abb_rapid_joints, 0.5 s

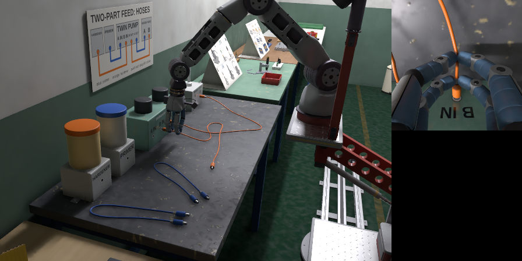R joints -29 44 96 -1 38 -61, 807 293 58, 5 1 -100, -2 100 1, 0, tips 19 -7 148, 18 9 148, -18 9 146, -18 -10 146. Torso joints 430. Base. Camera 280 1584 654, 29 -87 -39, -94 -33 4
MoveAbsJ [-29.1,43.8,95.5,-1.5,38.0,-60.8], vmax, fine, tool0;
g_MoveTo 0.0;
Set_thumb [18.8,-6.6,147.6];
Set_index [18.4,8.9,147.8];
Set_middle [-18.4,8.8,146.3];
Set_ring [-18.4,-9.6,146.0];
Set_torso [430.0];
Set_base [0.0,0.0,0.0];

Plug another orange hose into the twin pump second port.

MoveAbsJ [-28.6,44.7,93.6,-1.4,39.0,-61.3], vmax, fine, tool0;
g_MoveTo 0.3;
Set_thumb [18.8,5.3,141.7];
Set_index [18.4,-9.0,139.9];
Set_middle [-18.4,-4.1,140.3];
Set_ring [-18.4,2.7,140.2];
Set_base [0.0,0.1,0.0];
